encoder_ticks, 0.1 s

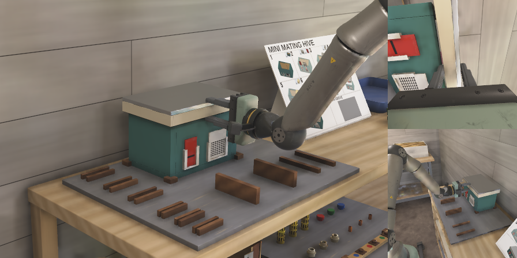R joints -11 48 -31 115 -126 60 87, 594 -312 169, 50 -87 2, -1 2 100, 36. Torso joints 529. Base. Camera 1040 998 554, -28 -91 -30, -96 29 3
1926,2591,1690,3355,610,2730,3039,36,529,0,0,2048

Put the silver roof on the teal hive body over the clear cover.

1930,2611,1696,3352,612,2745,3053,25,529,0,0,2048
